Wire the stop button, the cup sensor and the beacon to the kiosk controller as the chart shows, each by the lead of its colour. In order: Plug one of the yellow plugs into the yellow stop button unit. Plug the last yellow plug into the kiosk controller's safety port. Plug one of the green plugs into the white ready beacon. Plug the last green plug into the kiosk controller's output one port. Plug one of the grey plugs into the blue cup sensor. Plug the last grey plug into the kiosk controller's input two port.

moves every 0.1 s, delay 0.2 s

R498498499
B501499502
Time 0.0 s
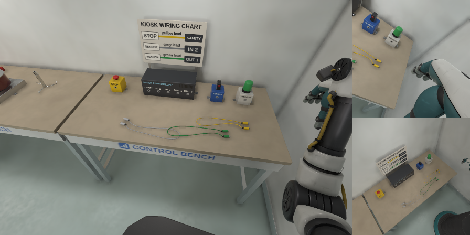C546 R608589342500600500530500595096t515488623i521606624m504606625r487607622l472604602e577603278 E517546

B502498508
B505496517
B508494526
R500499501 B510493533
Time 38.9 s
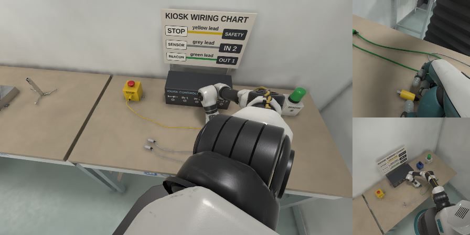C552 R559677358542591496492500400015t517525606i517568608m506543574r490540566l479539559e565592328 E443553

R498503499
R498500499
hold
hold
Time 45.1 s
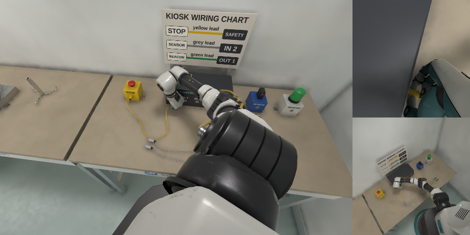C552 R496672408463582544583550476002t516535606i518558608m507545563r490543556l478542550e541601335 E443553

R502498504503497500500
R502499501504494499500
R502499498504494499500
R501499497503495499500
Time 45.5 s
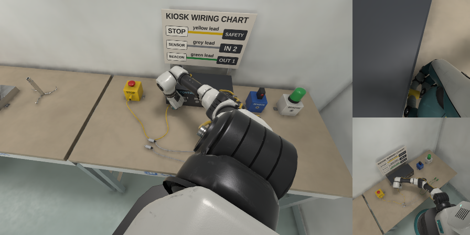C552 R496672409464582544584549476002t515535606i518558608m507545563r490543556l478542550e541601335 E443553

R501499497
R501498498500499500500
R501498498t503521486i505479485
hold
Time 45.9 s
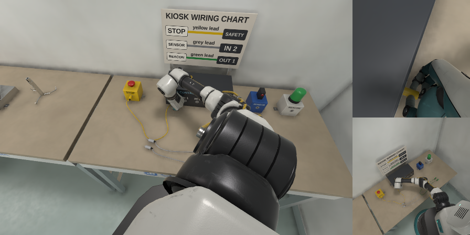C552 R496672407461580545586550486002t517534606i518557608m507545563r490543556l478542550e544601333 E443553

Rt502516491i504484490
Rt500506497i501494497
R501499499t500499500i500501500
Rt500497500i500503500
R501499499t500495500i499505500
Rt500491498i499512499m500499505r500498504l501498502
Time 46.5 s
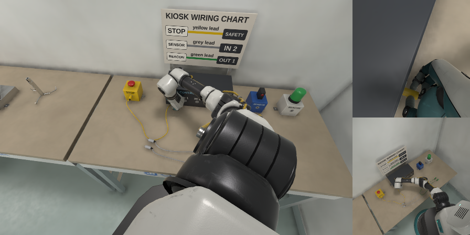C552 R496672407461580545586550486004t517533607i518558608m507545563r490543556l478542550e544601333 E443553

Rt500489499i499510499m500500506l500498505
Rt500494500i499506500m500500506r500498507l500499504
R499497499t500500501m500500506r500500504l500499506
R502492498r500500502
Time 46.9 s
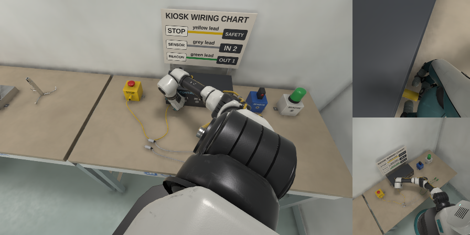C552 R496672407461580545586550486019t517523605i517569607m507544568r490541559l478540554e544601333 E443553

R505486496i500499500m500499504r500500502l501499504
R507481490t500501500
R505479483r500500502
R501481474r500500502
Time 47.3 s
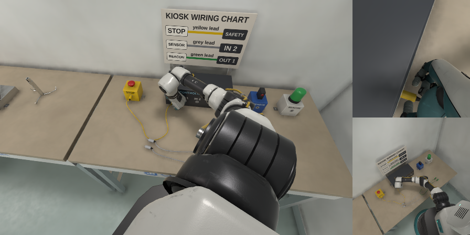C552 R498669406461580545586550486017t517524606i517569608m507544573r490541563l479539559e547599333 E443553

R497484469
R495488473r500499501
R496491480r500499501
R497495489
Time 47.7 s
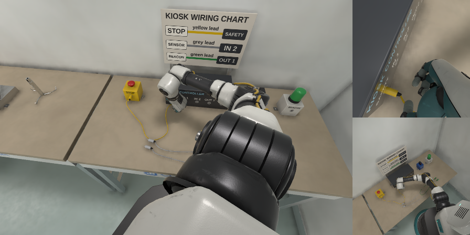C552 R498662395461580545586550486016t517525606i517569608m507544574r490541565l479539559e556593334 E443553

R499498496
hold
hold
B498499500
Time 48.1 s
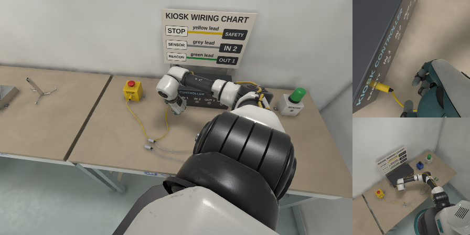C552 R497660392461580545586550486016t517525606i517569608m507544574r490540566l479539559e558592334 E443553

B492497500
B484495500
B475493500
B467490500
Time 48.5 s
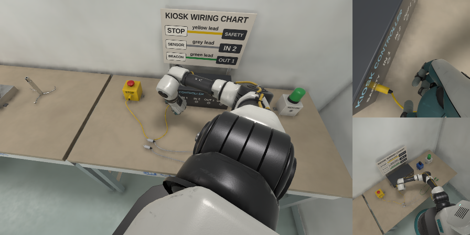C552 R498661392461581545586549486016t517525606i517569608m507544574r490540566l479539559e559592333 E443553

B461487500
B455486500
B451485500
B451484500
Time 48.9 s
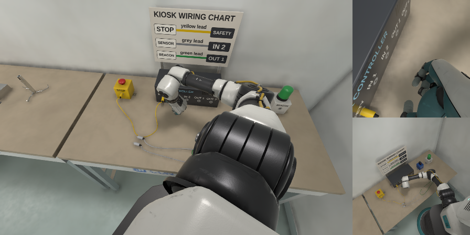C552 R498660392461580545586550486016t517525606i517569608m507544574r490540566l479539559e559591334 E443553

B451484500
B451485501
B453486501
B458487500
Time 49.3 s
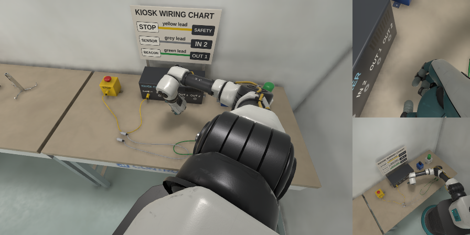C552 R497660392461580545586550486016t517525606i517569608m507544574r490540566l479539559e555592334 E443553

B464488500
B471491500
B479493500
B487496500
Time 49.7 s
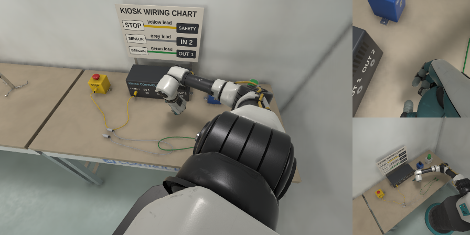C552 R497660392460580545585550486016t517525606i517569608m507544574r490540566l479539559e555592335 E443553

hold
hold
hold
hold
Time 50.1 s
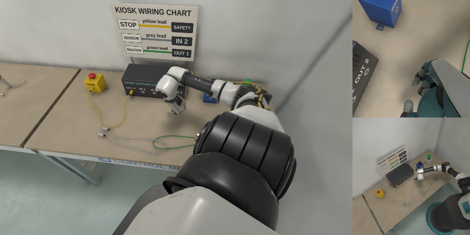C552 R496660392461580545585550486016t517525606i517569608m507544574r490540566l479539559e556592334 E443553

hold
R511496496500508497500t500501500i500499500
R521493493499517494500
R531492489498525491500
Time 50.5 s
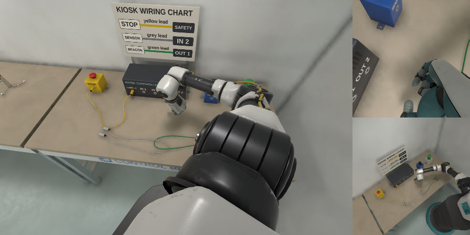C552 R498660392461581545586549485016t517525606i517569608m507544574r490540566l479539559e558592333 E443553

R538493486496531489500
R541497480494535488500
R542500474493536488500
R542501466491535489500
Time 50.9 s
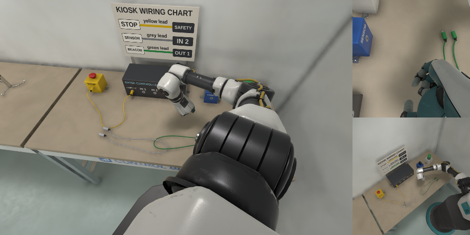C552 R513658387492586551579537450015t517526606i517568608m507544574r490540566l479539559e558590334 E443553

R541502460490535491500
R539505454489534492500
R537509450489533493500
R533516453490529495500
